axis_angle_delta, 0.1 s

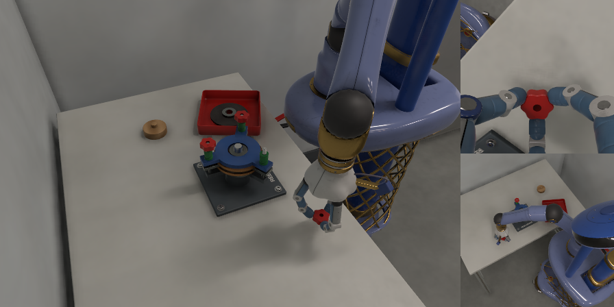R 355 403 55, 0 0 -100, 94 33 0, 26, tips 0 -21 146, 18 10 145, -18 10 146. Camera 673 758 647, -25 -68 -69, -94 35 -1

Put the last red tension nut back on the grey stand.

position: 0.0 0.0 3.2; rotation: 0.00 0.00 1.00 22.5; gripper: 1.2; thumb: 0.0 1.0 -0.4; index: -1.5 -0.8 -0.7; middle: 1.5 -0.8 -0.7
